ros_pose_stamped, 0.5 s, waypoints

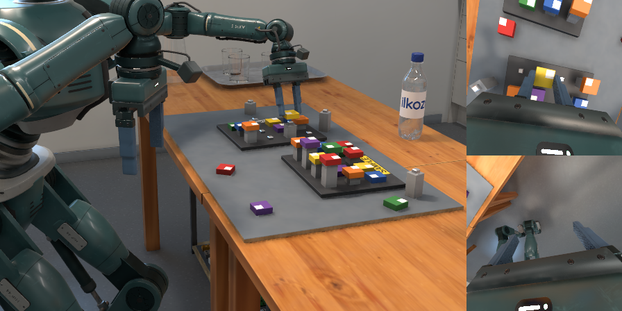R 355 -324 974, 0 0 -100, 0 -100 0, 110. L 487 415 834, 20 -32 -93, -85 -52 0, 35. Base. Camera 678 -1183 1308, -20 92 -35, 98 21 0
right_pose: {position: {x: 0.3549, y: -0.3241, z: 0.9737}, orientation: {x: -1.000, y: 0.000, z: 0.000, w: 0.000}}
right_gripper: {position: 0.1100}
left_pose: {position: {x: 0.4868, y: 0.4150, z: 0.8336}, orientation: {x: 0.856, y: -0.480, z: 0.169, w: 0.094}}
left_gripper: {position: 0.0353}
base: {forward: 0.0000, left: 0.0000, turn_left: 0.000}

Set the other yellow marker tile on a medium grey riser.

left_pose: {position: {x: 0.4869, y: 0.4173, z: 0.8213}, orientation: {x: 0.858, y: -0.476, z: 0.169, w: 0.093}}
left_gripper: {position: 0.0254}
base: {forward: 0.0001, left: 0.0001, turn_left: 0.000}
